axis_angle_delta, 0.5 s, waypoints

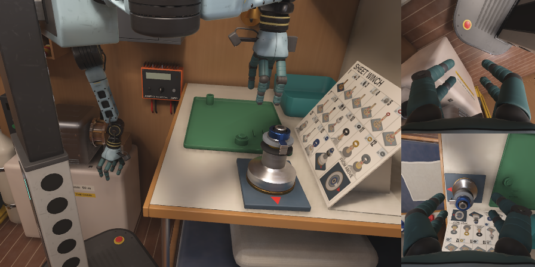R 307 -446 1134, 0 0 -100, 58 81 0, 80, tips 19 -48 131, 19 48 131, -19 48 131, -19 -49 131. L 159 202 575, -20 2 -98, -90 -40 17, 46, tips 19 31 131, 19 -31 131, -19 -31 131, -19 31 131. Base. Camera -208 -857 1358, 56 68 -47, 79 -61 5

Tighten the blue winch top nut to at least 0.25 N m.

done
